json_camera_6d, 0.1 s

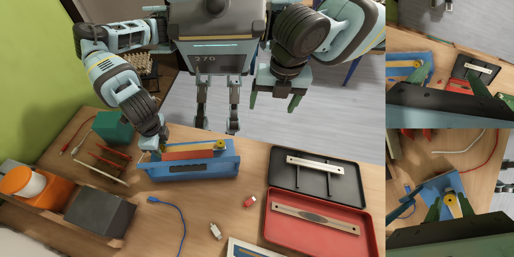R -106 65 607, 12 55 83, 12 -83 54, 40. L 218 -63 499, 11 55 83, 97 13 -22, 90. Camera 624, -11 -55 -82
{"right": {"position": [-0.106, 0.065, 0.607], "rotation": [-0.986, -0.036, 0.161, 0.119, -0.833, 0.541], "gripper": 0.040}, "left": {"position": [0.218, -0.063, 0.499], "rotation": [0.229, -0.823, 0.520, 0.967, 0.129, -0.221], "gripper": 0.090}}

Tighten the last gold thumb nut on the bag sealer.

{"right": {"position": [-0.106, 0.065, 0.607], "rotation": [-0.945, 0.316, -0.080, -0.305, -0.772, 0.558], "gripper": 0.040}, "left": {"position": [0.218, -0.062, 0.499], "rotation": [0.229, -0.823, 0.520, 0.967, 0.129, -0.221], "gripper": 0.090}}
